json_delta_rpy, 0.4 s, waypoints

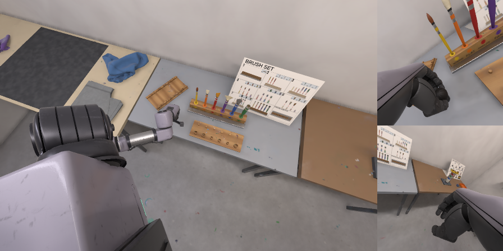R 440 -311 1120, 0 1 -100, 100 0 0, 24, tips 15 27 124, 22 66 125, 5 66 125, -11 40 66, -27 38 60. L 284 432 856, 0 0 -100, -62 -79 0, 22, tips 15 -27 124, 22 -64 125, 5 -64 125, -12 -41 58, -27 -39 53. Base. Head 64 68. Camera 185 51 1684, 16 34 -93, 90 -44 0

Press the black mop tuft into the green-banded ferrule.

{"right": {"position": {"x": 0.3, "y": -0.2, "z": 0.2}, "thumb": {"thumb_x": 0.0, "thumb_y": -0.8, "thumb_z": 0.0}, "index": {"index_x": 0.4, "index_y": -0.2, "index_z": 0.0}, "middle": {"middle_x": 0.0, "middle_y": 0.6, "middle_z": -0.1}, "ring": {"ring_x": -0.1, "ring_y": 0.0, "ring_z": -0.4}, "little": {"little_x": -0.3, "little_y": 0.1, "little_z": -0.5}}, "left": {"position": {"x": 60.5, "y": -40.7, "z": 60.7}, "rotation": {"roll": 0.0, "pitch": -0.1, "yaw": -1.9}, "grip": 0.07, "thumb": {"thumb_x": 2.1, "thumb_y": -20.0, "thumb_z": -6.0}, "index": {"index_x": -0.9, "index_y": 8.0, "index_z": -2.5}, "middle": {"middle_x": 0.0, "middle_y": 11.0, "middle_z": -5.0}, "ring": {"ring_x": 0.0, "ring_y": -0.8, "ring_z": -1.6}, "little": {"little_x": 0.1, "little_y": -0.5, "little_z": -1.4}}, "base": {"forward": 0.0, "left": 0.1, "turn_left": 0.0}}
